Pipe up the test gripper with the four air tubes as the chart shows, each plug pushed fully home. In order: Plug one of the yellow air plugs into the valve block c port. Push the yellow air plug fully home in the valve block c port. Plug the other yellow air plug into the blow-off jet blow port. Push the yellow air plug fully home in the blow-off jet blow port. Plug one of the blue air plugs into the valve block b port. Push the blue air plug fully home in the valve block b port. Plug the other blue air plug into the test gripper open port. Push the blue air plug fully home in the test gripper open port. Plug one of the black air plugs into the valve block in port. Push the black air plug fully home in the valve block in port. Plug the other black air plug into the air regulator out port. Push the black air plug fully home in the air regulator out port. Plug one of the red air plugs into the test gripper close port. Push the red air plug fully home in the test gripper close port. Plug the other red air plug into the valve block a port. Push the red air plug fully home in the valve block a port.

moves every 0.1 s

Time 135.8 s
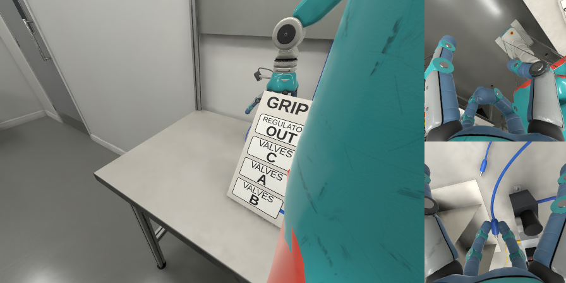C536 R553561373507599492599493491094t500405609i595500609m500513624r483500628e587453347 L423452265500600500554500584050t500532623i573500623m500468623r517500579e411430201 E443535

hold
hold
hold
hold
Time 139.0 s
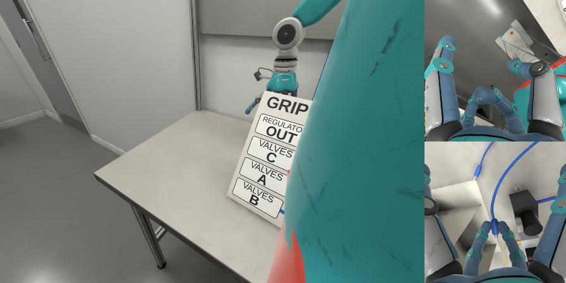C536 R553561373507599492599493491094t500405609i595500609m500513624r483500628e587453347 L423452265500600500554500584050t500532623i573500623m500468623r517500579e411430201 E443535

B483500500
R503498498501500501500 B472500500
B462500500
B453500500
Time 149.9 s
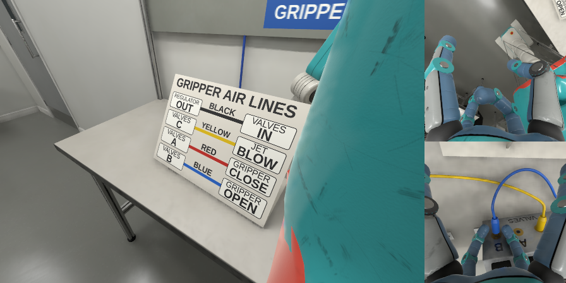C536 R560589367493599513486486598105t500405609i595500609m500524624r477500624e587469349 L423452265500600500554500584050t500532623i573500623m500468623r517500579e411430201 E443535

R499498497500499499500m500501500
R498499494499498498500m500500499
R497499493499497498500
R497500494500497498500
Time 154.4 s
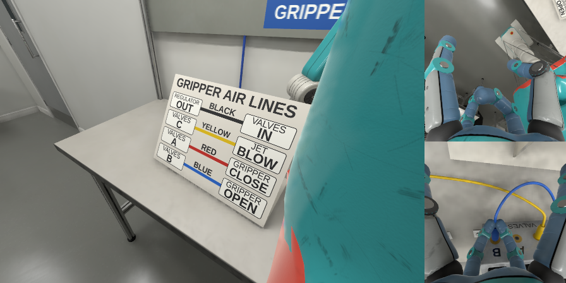C536 R559590366497599511478489597089t500405609i595500609m500508624r492500624e587470350 L423452265500600500554500584050t500532623i573500623m500468623r517500579e411430201 E443535

R506498507r508500495
R508498508m500487493r509500495
R508498509
R509498510
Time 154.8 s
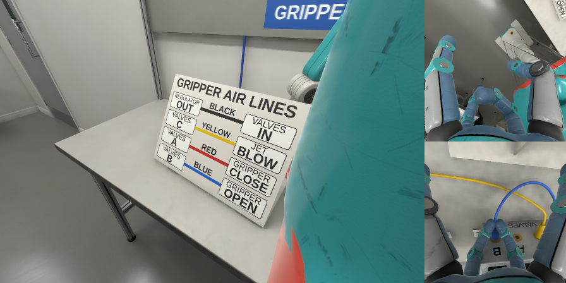C535 R559590366496599510478489597089t500405609i595500609m500508623r492500624e587470350 L423452265500600500554500584050t500532623i573500623m500468623r517500579e411430201 E443535

R509499510m500498500r502500500
R509499510m500497499r503500499
Rm500496499r504500498
Rm500495498r505500497
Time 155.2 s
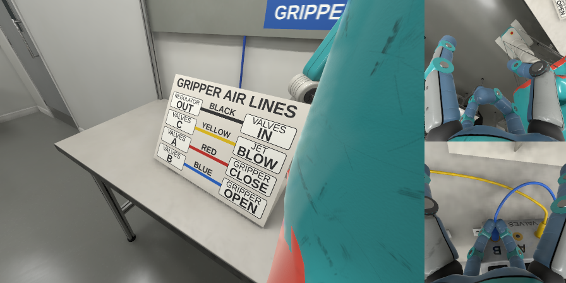C535 R560590367496599510477489597089t500405609i595500609m500508624r492500624e587470350 L423452265500600500554500584050t500532623i573500623m500468623r517500579e411430201 E443535

R508498508m500493497r507500496
Rm500492495r508500495
hold
R506498505
R504497502
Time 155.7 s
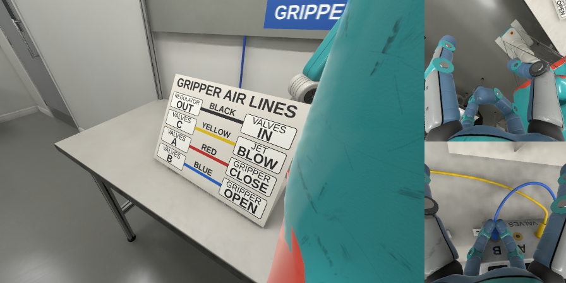C535 R560590367497599511478489597089t500405609i595500609m500508623r492500624e587470350 L423452265500600500554500584050t500532623i573500623m500468623r517500579e411430201 E443535

R502497499
R499497497m500497499r502500499
R498497495m500495499
R497497494m500495499
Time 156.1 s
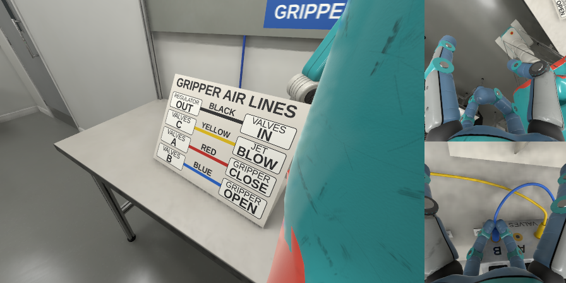C536 R559590366498599512478488597091t500405609i595500609m500510625r490500624e587470350 L423452265500600500554500584050t500532623i573500623m500468623r517500579e411430201 E443535

R497498495m500496499r503500499
Rm500497498
hold
R499498497
hold
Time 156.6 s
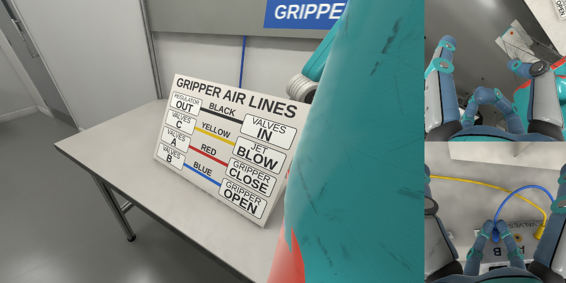C536 R559590365498599512478488597092t500405609i595500609m500511625r489500625e587470350 L423452265500600500555500584050t500532623i573500623m500468623r517500579e411430201 E443535

Rm500506500r494500500
hold
Rm500506500r494500500
Rm500506500r494500500
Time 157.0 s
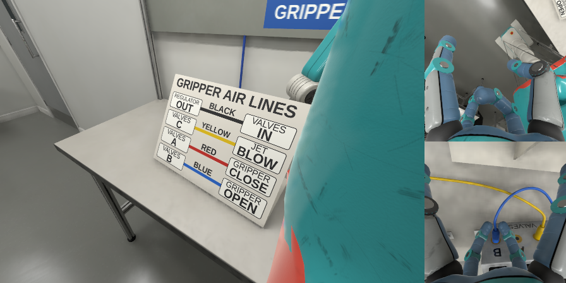C536 R558590365498599512478488597097t500405609i595500609m500516625r484500625e587470350 L423452265500600500554500584050t500532623i573500623m500468623r517500579e411430201 E443535

Rm500506499r494500499
Rm500506499r494500499
Rm500506499r494500499
Rm500506499r494500499
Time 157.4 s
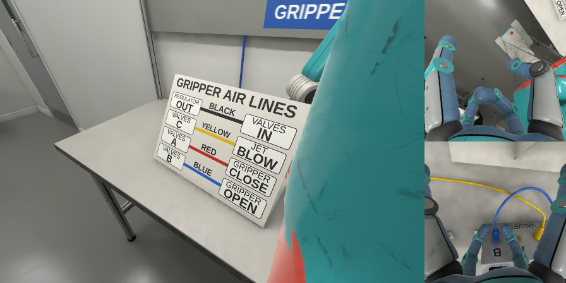C536 R558590365498599512478488597103t500405609i595500609m500522624r478500623e587470350 L423452265500600500554500584050t500532623i573500623m500468623r517500579e411430201 E443535

Rm500507500r493500500
Rm500505500r495500500
hold
hold
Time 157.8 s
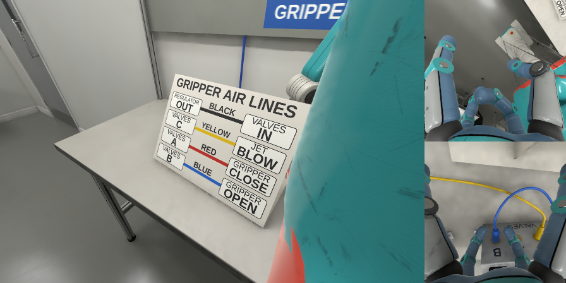C536 R558590365498599512478488597109t500405609i595500609m500528623r472500623e587470350 L423452265500600500554500584050t500532623i573500623m500468623r517500579e411430201 E443535

R501488499499503500500
R501476498499506500500
R501469498499508500500
R501467498498511500500
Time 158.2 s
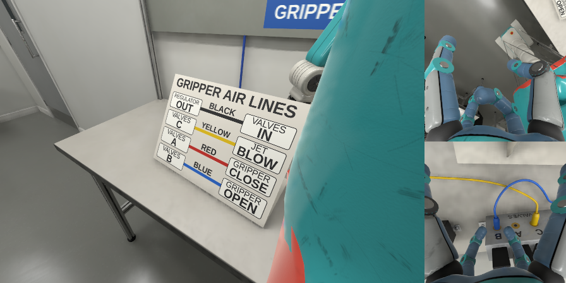C536 R559580364499599510487490599109t500405609i595500609m500528623r472500623e588463349 L423452265500600500554500584050t500532623i573500623m500468623r517500579e411430201 E443535

R501472500498513499500
R500479501498514499500
R500483503498516500500
R500485504498516500500
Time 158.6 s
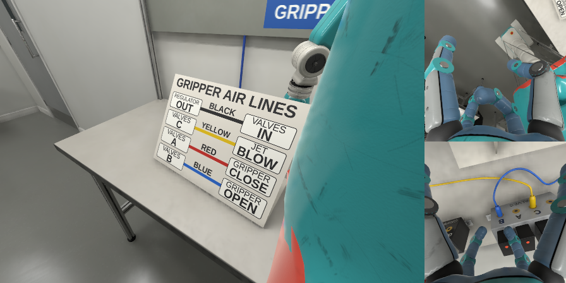C536 R559572365501600507510493599109t500405609i595500609m500528623r472500623e588454346 L423452265500600500554500584050t500532623i573500623m500468623r517500579e411430201 E443535

R500487505499516500500
R501488506499516499500
R501489506499516499500
R500490506499516500500
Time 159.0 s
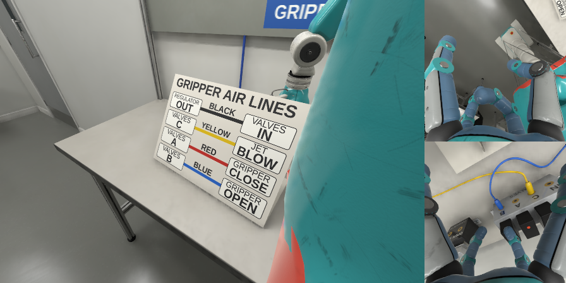C536 R559567367504600505533494594109t500405609i595500609m500528623r472500623e588452346 L423452265500600500555500584050t500532623i573500623m500468623r517500579e411430201 E443535

R500490507499516500500
R500490508498515500500
R498491507498515500500
R498491506499516499500
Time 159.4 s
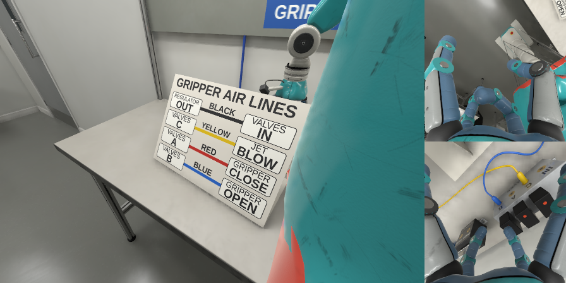C536 R558564371505600501555496584109t500405609i595500609m500528623r472500623e588450345 L423452265500600500554500584050t500532623i573500623m500468623r517500579e411430201 E443535

R498491504500516499500
R498491503500516500500
R497492503500516500500
R497492504500516500500
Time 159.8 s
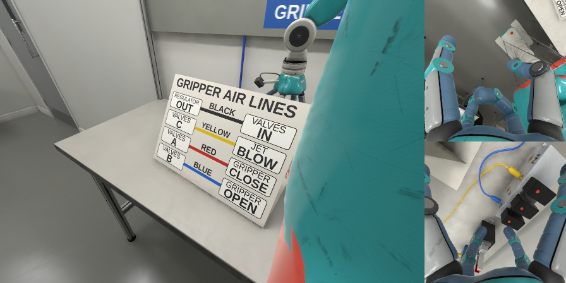C536 R557561372506600500573496568109t500405609i595500609m500528623r472500623e588449345 L423452265500600500554500584050t500532623i573500623m500468623r517500579e411430201 E443535

R497492504500516501500
R497492503500516500500
R496492503500516500500
R495492504500516500500
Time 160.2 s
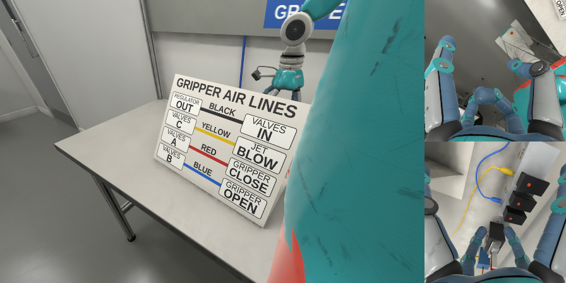C536 R555558374505600499588496548109t500405609i595500609m500528623r472500623e588449345 L423452265500600500554500584050t500532623i573500623m500468623r517500579e411430201 E443535

R495492505500516500500
R495493504500515501500
R494493503500516501500
R494493504500516500500
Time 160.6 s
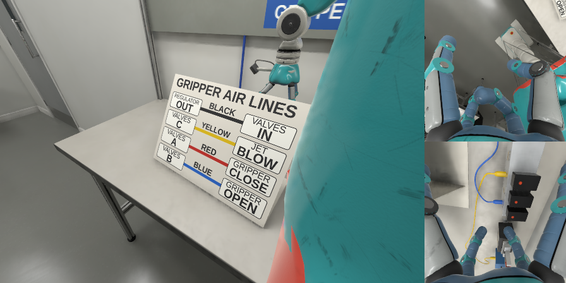C536 R552555376504600497597497526109t500405609i595500609m500528623r472500623e588448345 L423452265500600500554500584050t500532623i573500623m500468623r517500579e411430201 E443535

R493494504500516500500
R493494504500516500500
R493494504500516500500
R493495503500515500500
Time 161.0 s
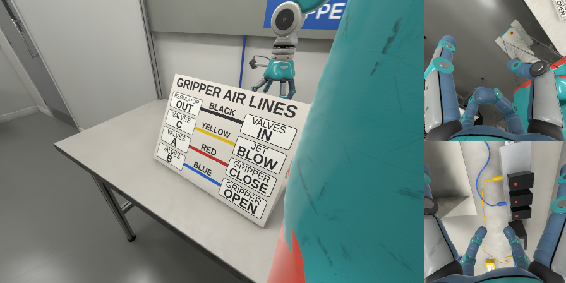C536 R549553378503600496600497502109t500405609i595500609m500528623r472500623e587449346 L423452265500600500554500584050t500532623i573500623m500468623r517500579e411430201 E443535

R494496502500512500500
R497497501500508500500
R499498501500504500500
R500498500
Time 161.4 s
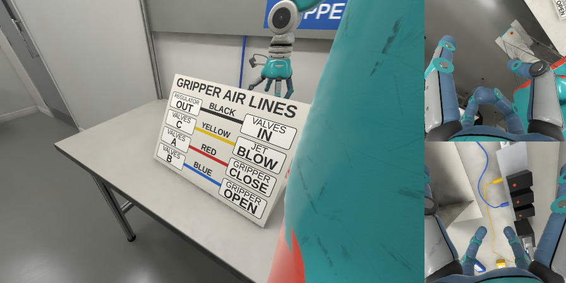C536 R548553379503600496600497491109t500405609i595500609m500528623r472500623e587450346 L423452265500600500554500584050t500532623i573500623m500468623r517500579e411430201 E443535

hold
hold
hold
B506500500
B516500500
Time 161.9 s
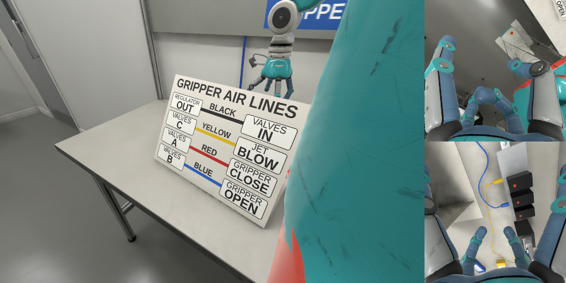C535 R547553379503600496600497491109t500405609i595500609m500528623r472500623e586450346 L423452265500600500554500584050t500532623i573500623m500468623r517500579e411430201 E443535

B527500500
R497499502500500500500 B538500500
R497499502 B547500500
B555500500
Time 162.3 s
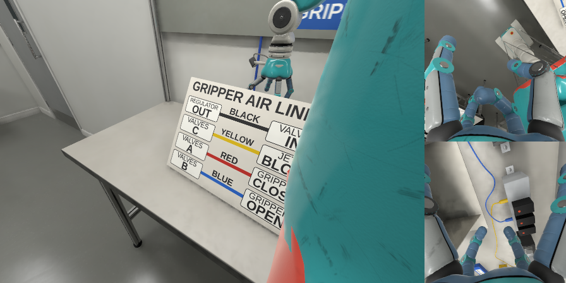C536 R547553379502600496600497491109t500405609i595500609m500528623r472500623e589450344 L423452265500600500554500584050t500532623i573500623m500468623r517500579e413430200 E443535

R500499500 B561500500
B564500500
B565500500
B565500500
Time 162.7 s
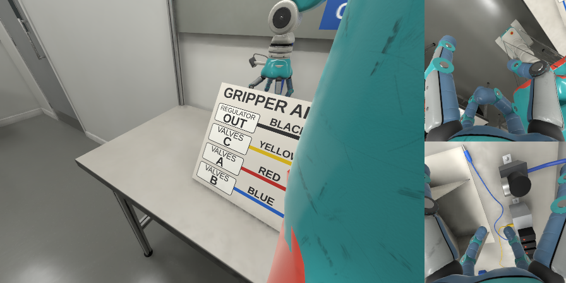C536 R548553379503600496600497491109t500405609i595500609m500528623r472500623e590450344 L423452265500600500554500584050t500532623i573500623m500468623r517500579e414430199 E443535

B564500500
B558500500
B550500500
B542500500
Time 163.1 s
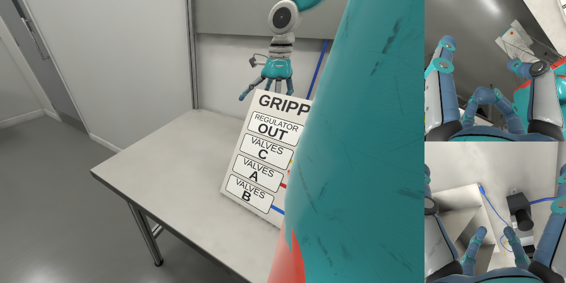C536 R548553378503600496600497491109t500405609i595500609m500528623r472500623e589450344 L423452265500600500554500584050t500532623i573500623m500468623r517500579e413430199 E443535

B532500500
B521500500
hold
hold
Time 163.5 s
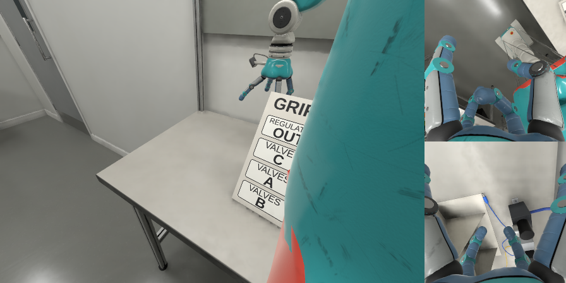C536 R548553378503600496600497491109t500405609i595500609m500528623r472500623e588450345 L423452265500600500555500584050t500532623i573500623m500468623r517500579e412430201 E443535

hold
hold
hold
hold
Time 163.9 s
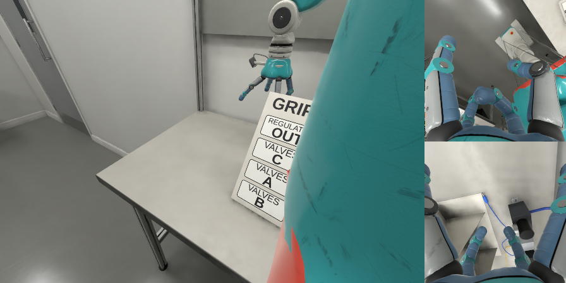C536 R548553379503600496600497491109t500405609i595500609m500528623r472500623e587450346 L423452265500600500555500584050t500532623i573500623m500468623r517500579e411430201 E443535

hold
hold
hold
hold
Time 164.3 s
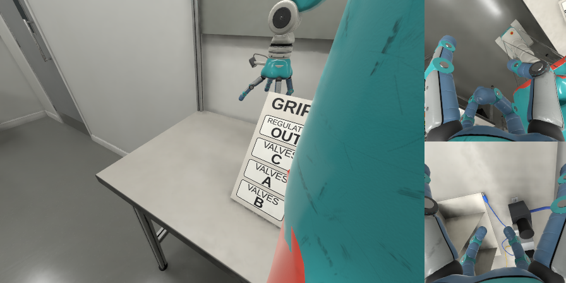C536 R547553379503600496600497491109t500405609i595500609m500528623r472500623e587450346 L423452265500600500554500584050t500532623i573500623m500468623r517500579e411430201 E443535

R499510493499496500500
R498522485498491501500
R499533480496487502500
R498540479496484502500
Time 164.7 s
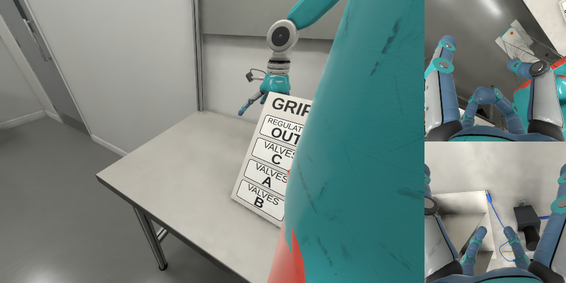C536 R547564372502600492600499507109t500405609i595500609m500528623r472500623e586455348 L423452265500600500554500584050t500532623i573500623m500468623r517500579e411430201 E443535

R497545481496484501500
R497546484497486500500 L500499500
R499547487498488500500
R499545490499490500500
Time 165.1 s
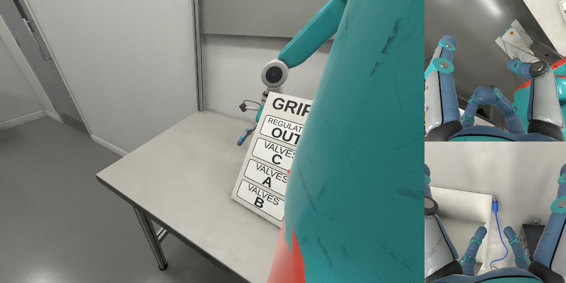C536 R546585366503599488596500527109t500405609i595500609m500528623r472500623e583471352 L423452265500600500554500584050t500532623i573500623m500468623r517500579e411430201 E443535

R500536493500492499500
R501524495500495499500
R500511498
R500503499500499500500
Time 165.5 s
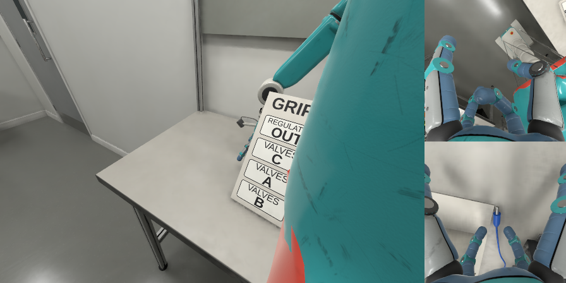C536 R546595364505599488595499533109t500405609i595500609m500528623r472500623e580482352 L423452265500600500554500584050t500532623i573500623m500468623r517500579e411430201 E443535

hold
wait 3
R500497500
hold
hold
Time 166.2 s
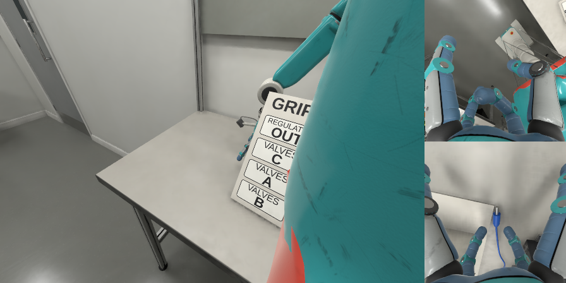C536 R545595364505599488594499533109t500405609i595500609m500528623r472500623e580482352 L423452265500600500554500584050t500532623i573500623m500468623r517500579e411430201 E443535

hold
R502503500500501500500
R503507500
R503510500500501500500
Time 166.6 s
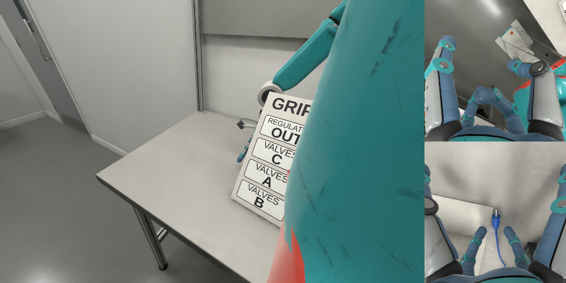C536 R546597364505599488595499532109t500405609i595500609m500528623r472500623e580483352 L423452265500600500554500584050t500532623i573500623m500468623r517500579e411430201 E443535

R503509501501502500500
R502505500
hold
hold
Rm500492500r508500500
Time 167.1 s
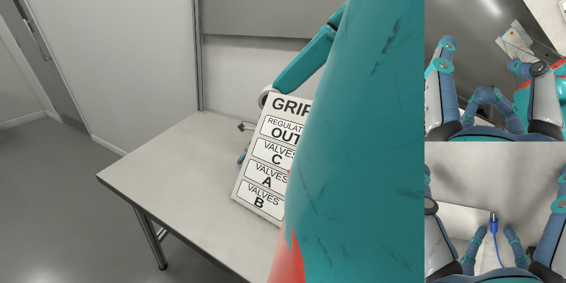C536 R546600364505599489595499531109t500405609i595500609m500528623r472500623e579486352 L423452265500600500554500584050t500532623i573500623m500468623r517500579e411430201 E443535

Rm500493501r507500501
Rm500493501r507500501
Rm500493499r507500499
Rr508500499
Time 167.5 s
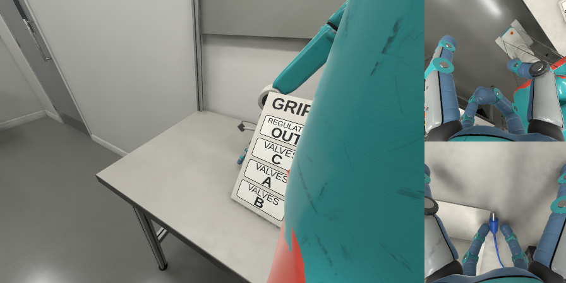C536 R546599364505599489595499531100t500405609i595500609m500519624r480500624e579486352 L423452265500600500554500584050t500532623i573500623m500468623r517500579e411430201 E443535

Rm500496499r508500498
Rr503500499
hold
Rm500498500r499500500
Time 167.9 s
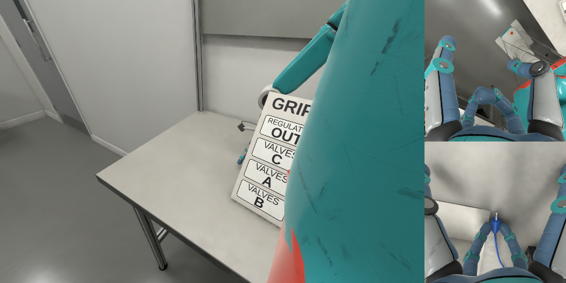C536 R546599364505599489595499531098t500405609i595500609m500518623r484500623e579486352 L423452265500600500554500584050t500532623i573500623m500468623r517500579e411430201 E443535

Rm500497499r498500500
Rm500496499r498500500
Rr498500500
hold
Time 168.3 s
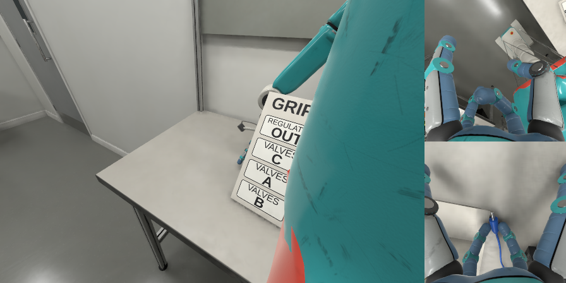C536 R546599364505599489595499531096t500405609i595500609m500515623r482500623e579486352 L423452265500600500554500584050t500532623i573500623m500468623r517500579e411430201 E443535

Rm500499499r501500500
Rm500501500r503500500
Rm500503500r505500500
R502498500500498500500m500505500r507500499
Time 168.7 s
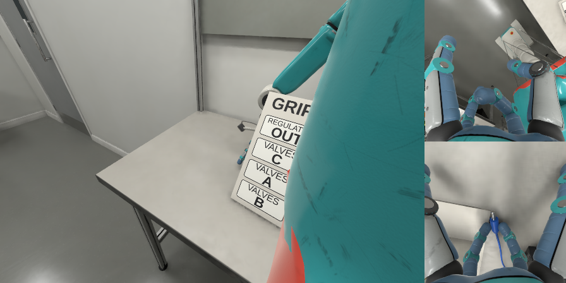C536 R546599364505599489595499531097t500405609i595500609m500516623r483500624e579486352 L423452265500600500554500584050t500532623i573500623m500468623r517500579e411430201 E443535

R504498503501495499500m500505501r507500499
R505499505503493499500r505500498
R504499505504492499500m500500501r501500498
R503499503504493498500m500496501r497500499
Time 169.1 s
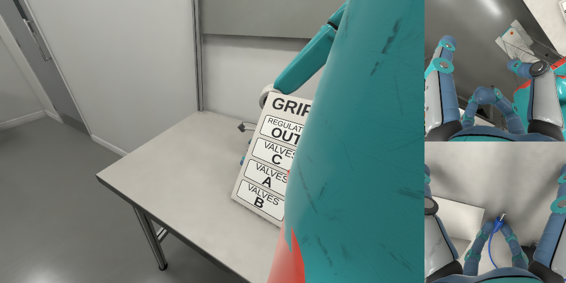C536 R548600366508599494591495541101t500405609i595500609m500520624r488500622e579485352 L423452265500600500554500584050t500532623i573500623m500468623r517500579e411430201 E443535

R502500502503495499500m500493500r494500500
R501500500502496500500m500491499r492500501
Rm500490496r490500502
Rr491500503
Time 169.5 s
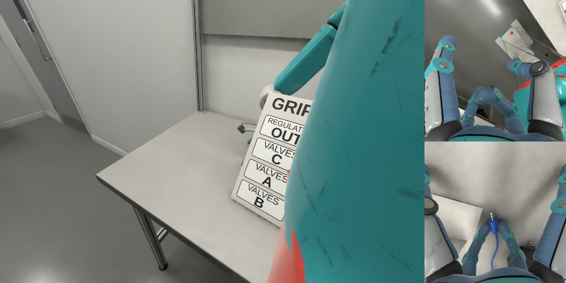C536 R548600367509600496589494545093t500405609i595500609m500512623r479500623e579485352 L423452265500600500554500584050t500532623i573500623m500468623r517500579e411430201 E443535

Rm500498497r496500503
Rm500503499r503500501
Rm500506501r507500500
R501499500m500505502r509500499
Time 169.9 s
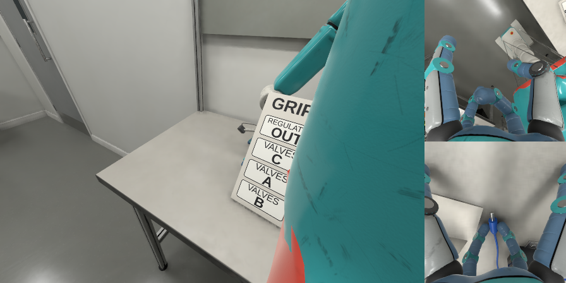C536 R549600367509600496589494545095t500405609i595500609m500514621r480500625e579485352 L423452265500600500554500584050t500532623i573500623m500468623r517500579e411430201 E443535

hold
Rm500504502
Rm500504503
Rm500504503
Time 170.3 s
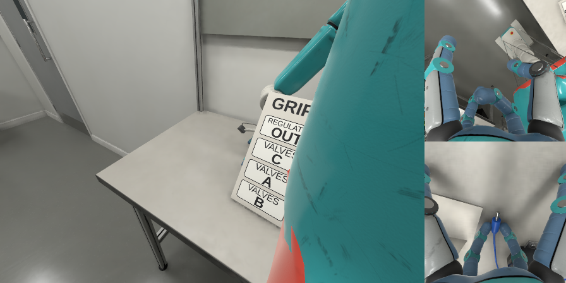C536 R549600367509600496589494545099t500405609i595500609m500519624r484500624e579485352 L423452265500600500554500584050t500532623i573500623m500468623r517500579e411430201 E443535

Rr504500499
Rm500499500r504500499
Rm500498498r504500499
hold
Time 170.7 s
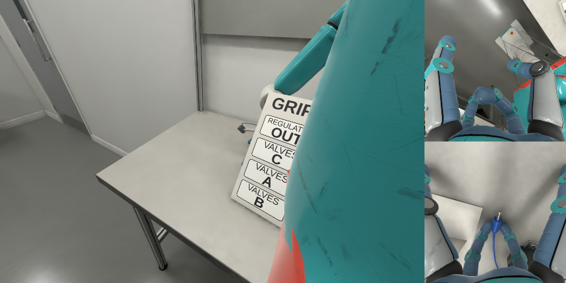C536 R549600367509600496589494545099t500405609i595500609m500518624r486500624e579485352 L423452265500600500554500584050t500532623i573500623m500468623r517500579e411430201 E443535

Rm500491497r509500498
Rm500490498
Rm500490498r510500497
Rm500491497r511500495
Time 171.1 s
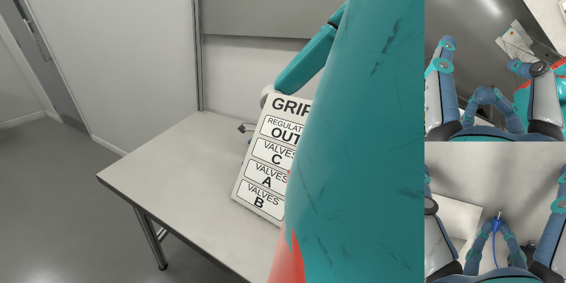C536 R549600367509600496589494545098t500405609i595500609m500517625r487500625e579485352 L423452265500600500554500584050t500532623i573500623m500468623r517500579e411430201 E443535

Rr510500495
Rr508500496
Rr506500496
Rr505500497
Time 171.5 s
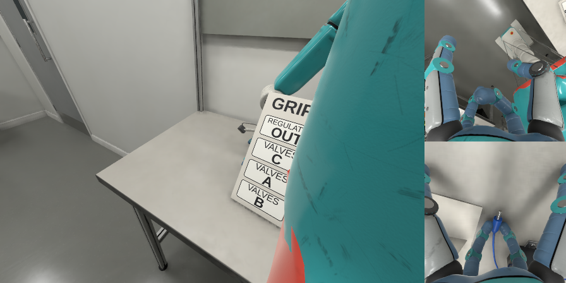C536 R549600367509600496589494545098t500405609i595500609m500517625r487500624e579485352 L423452265500600500554500584050t500532623i573500623m500468623r517500579e411430201 E443535

Rr505500497
hold
hold
R500498500500500500500
